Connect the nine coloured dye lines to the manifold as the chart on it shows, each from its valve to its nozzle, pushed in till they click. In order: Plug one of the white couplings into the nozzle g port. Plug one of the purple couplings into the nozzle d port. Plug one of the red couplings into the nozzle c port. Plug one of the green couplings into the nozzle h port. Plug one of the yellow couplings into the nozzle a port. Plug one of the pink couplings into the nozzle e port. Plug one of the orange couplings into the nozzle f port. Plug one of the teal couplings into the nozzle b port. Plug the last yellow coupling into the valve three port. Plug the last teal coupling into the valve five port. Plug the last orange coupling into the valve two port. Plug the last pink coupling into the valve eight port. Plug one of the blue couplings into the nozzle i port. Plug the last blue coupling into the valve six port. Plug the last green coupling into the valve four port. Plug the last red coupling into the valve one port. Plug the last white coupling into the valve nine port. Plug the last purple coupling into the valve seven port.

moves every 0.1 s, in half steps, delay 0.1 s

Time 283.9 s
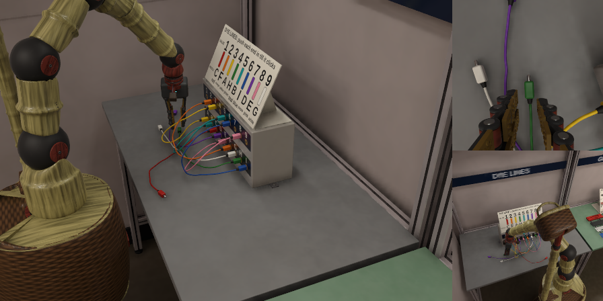C532 R452711637498598518600501507024e409574559

hold
R499496496
hold
hold
R501510502
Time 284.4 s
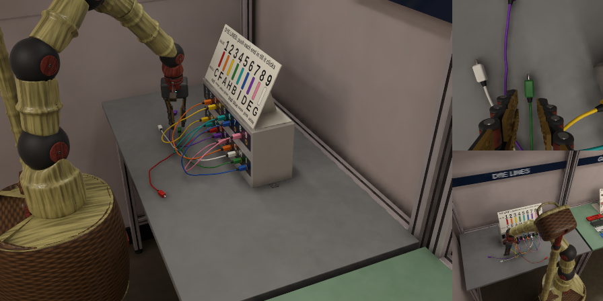C532 R452711637498598518600500507024e409574559

R501522504
R501528504499498498500
R501520504
R500512500
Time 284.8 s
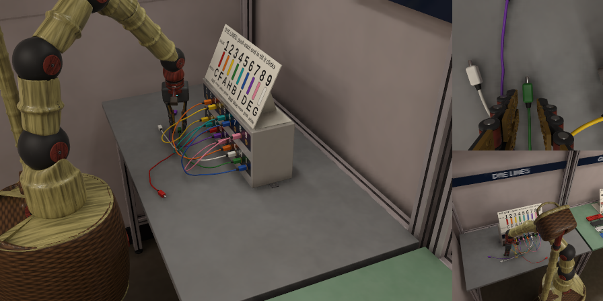C532 R453716638499599517600500508024e410576562

R499506498
hold
hold
hold
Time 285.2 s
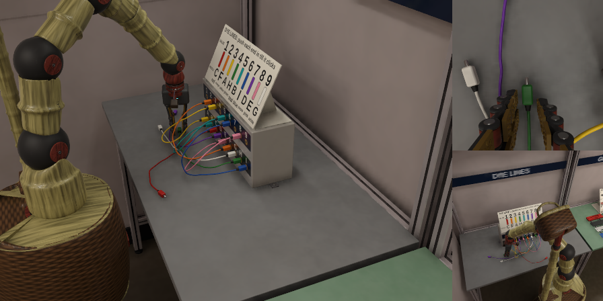C532 R453718638499599517600500508024e411578563

R499496498500500500476
hold
hold
hold
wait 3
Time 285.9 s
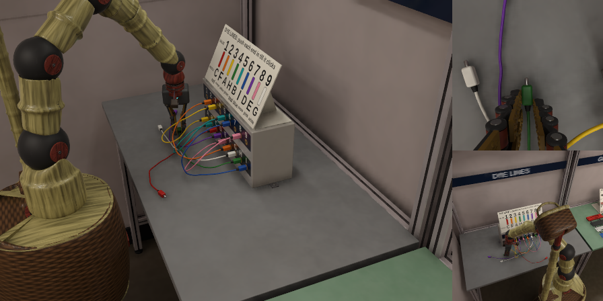C532 R453718638499599517600500508014e411578563

hold
hold
hold
hold
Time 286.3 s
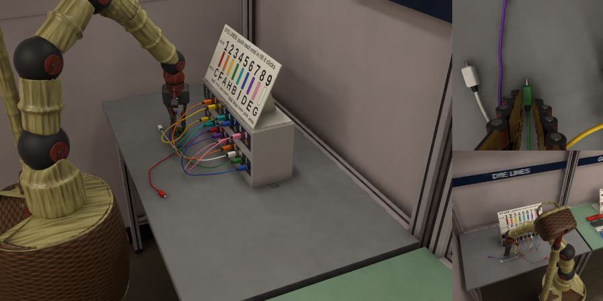C532 R453718638499599517600500508013e411578563

hold
R494476500
R483456499500504500500
R458454483500514500500
R433468457500526500500
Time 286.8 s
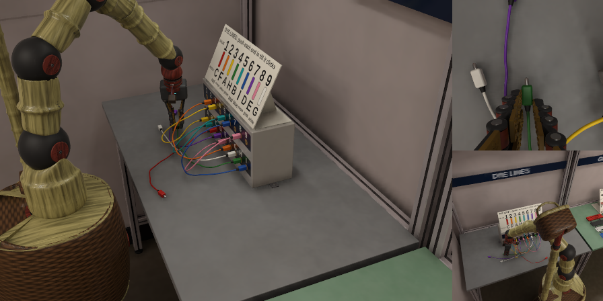C532 R451713638499599517600500506013e409575561

R415476438500534500500
R412474429500538500500
R431472416499542503500
R457466405499544503500
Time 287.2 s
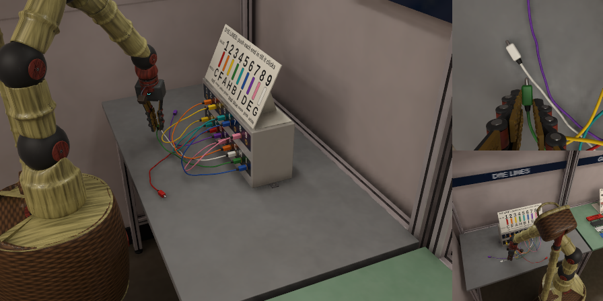C532 R433708625505598518598499480013e397567549

R490460398499544503500
R514450400496544501500
R538436419496546501500
R554420441496546501500
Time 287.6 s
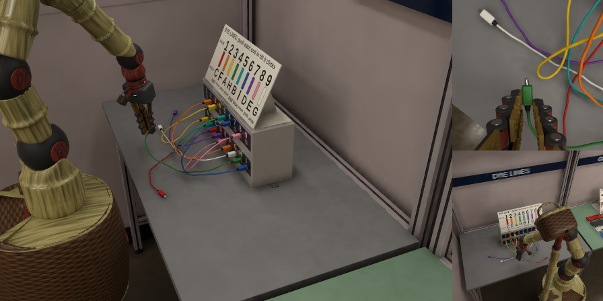C532 R432699605509598516586501450013e387561530

R566414465496544499500
R576412482497544499500
R587422496497544499500
R598436502497544499500
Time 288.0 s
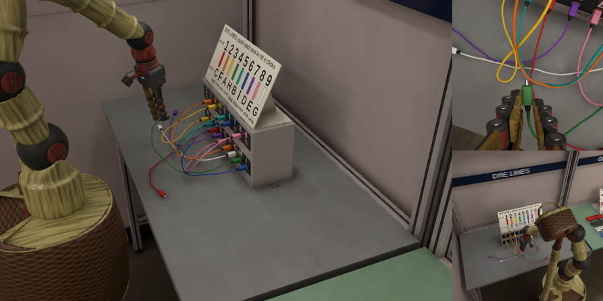C532 R446681598513598512566501425013e383558521

R607460510497542499500
R610484518499538498500
R598514521499528498500
R581532521501516497500
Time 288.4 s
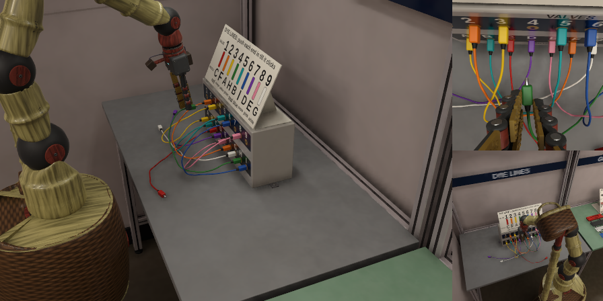C532 R468675601515599507541500409013e392558528

R556538515501508497500
R537532509
R518516502
R506504500
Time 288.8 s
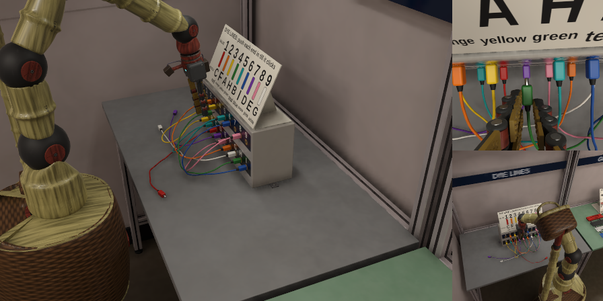C532 R479683605515599506536500407013e402562537

hold
hold
hold
hold
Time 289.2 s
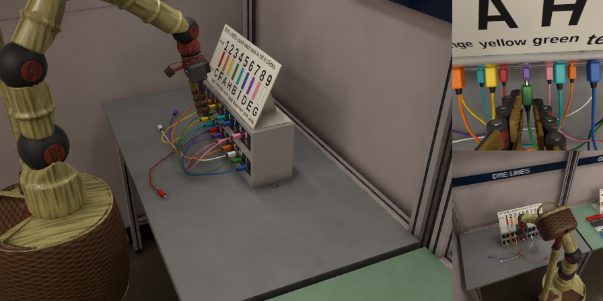C532 R479684605516599506536500407013e403562538

hold
R499496498
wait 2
R507496502501498497500
R515494506
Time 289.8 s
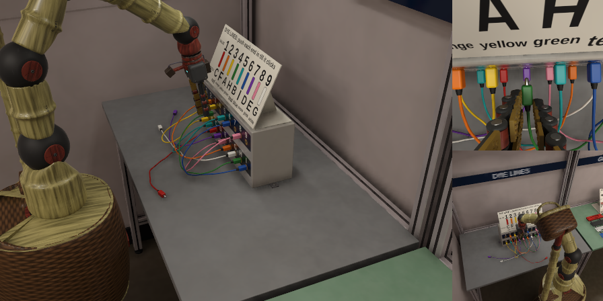C532 R480684605516599506537500407013e403562538

R519498506
R516500505
R514500504
R516496503
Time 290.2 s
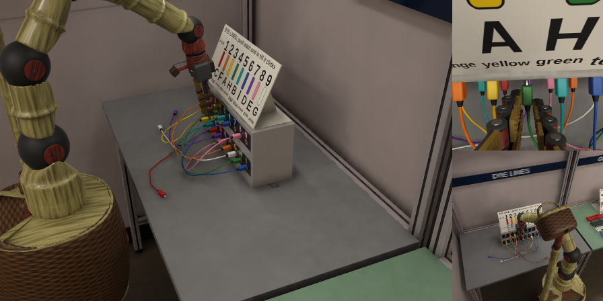C532 R483684607516598506537500407013e405563540

R522496507
R529498509
R529498509
R522498507
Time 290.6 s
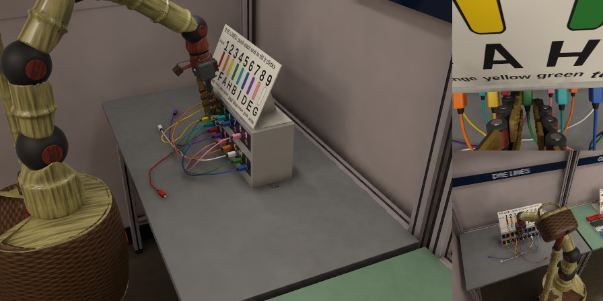C532 R485684608515599506537500407013e408564542

R511498502
R499498498
R497498497
hold
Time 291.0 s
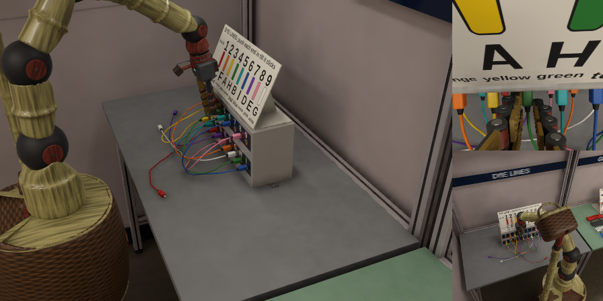C532 R485684608516599506537500407013e408564542

R499496498501500497500
hold
R499496498501500497511
hold
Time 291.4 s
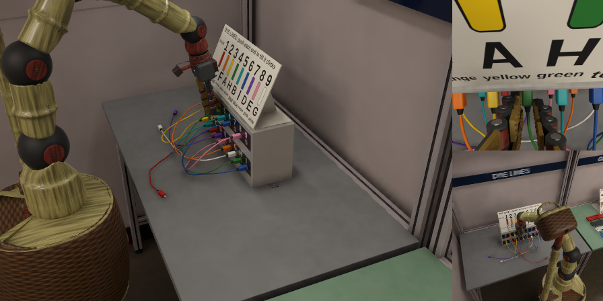C532 R485684608517598506538500407013e407564541

hold
hold
hold
hold
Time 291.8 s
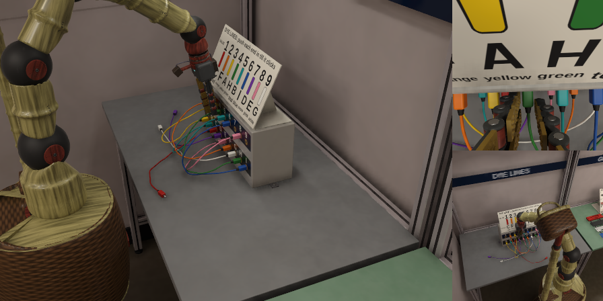C532 R486684608517598507538500407021e407564541

R496492495
R483472489
R466450482500502500500
R448440461500512500500
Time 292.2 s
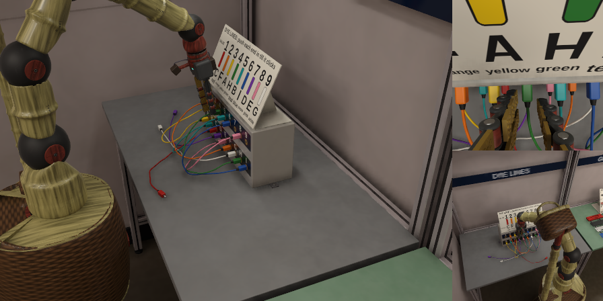C532 R483681607517598507537500407024e405563539

R437448439501526502500
R439470421501544502500
R444492409498556501500
R448504404498560501500
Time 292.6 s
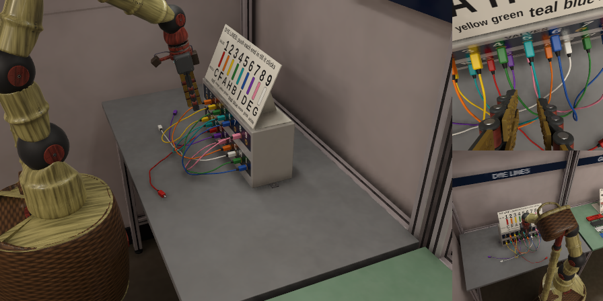C532 R471672593518598504515501401024e392558527

R447502402499562503500
R445506400499562503500
R447514402498562501500
R448534404498562501500
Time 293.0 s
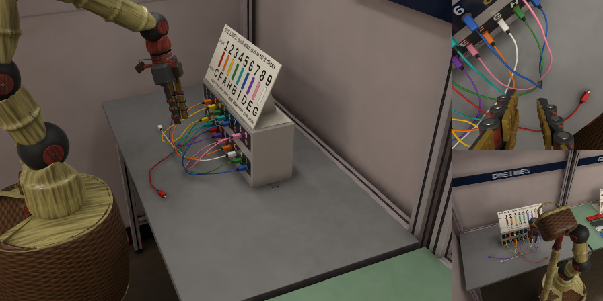C532 R460674573518598496471501404024e380557516

R449554407499558503500
R456576416497552503500
R462588426498546501500
R466592438498540501500
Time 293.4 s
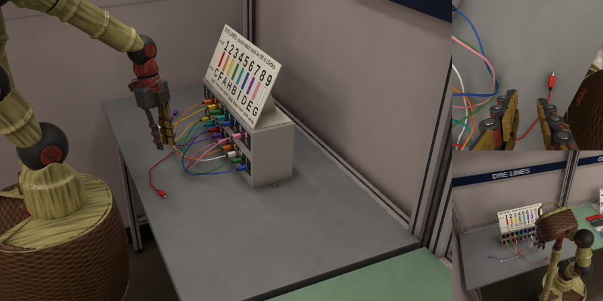C532 R450687555513599489435500424024e374558511

R469586447498532501500
R480572467500520500500
R490556482e536508524
R495530491500502500500e525504517
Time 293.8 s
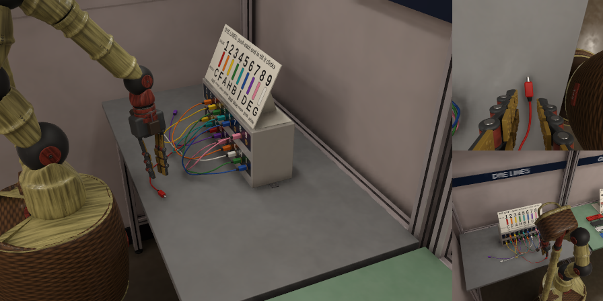C532 R445705546511599487421500439024e379560514

Re510502505
hold
hold
hold
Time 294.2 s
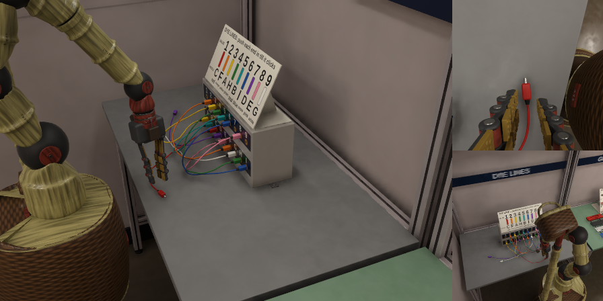C532 R445708546510599486421500439024e381561516

hold
R500518500499498498500
R500538500499494498500
R500542500500494500500
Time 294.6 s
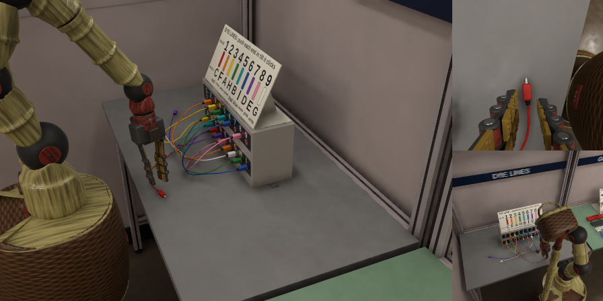C532 R445711546511598486422500438024e382561517

R499534498
R497522497502498499500
R497514497
R499506498
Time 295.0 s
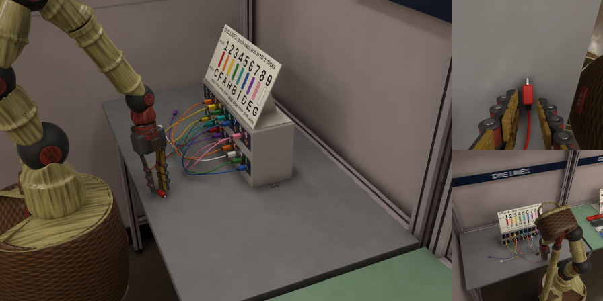C532 R445718546511598487423500436024e388564521

hold
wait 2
R499496496500500500476
hold
hold
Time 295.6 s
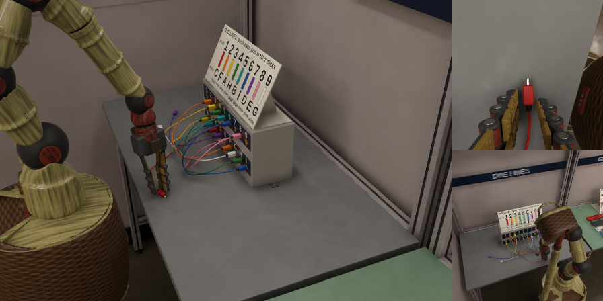C532 R445718546511598487423500436024e389564522

hold
hold
hold
hold
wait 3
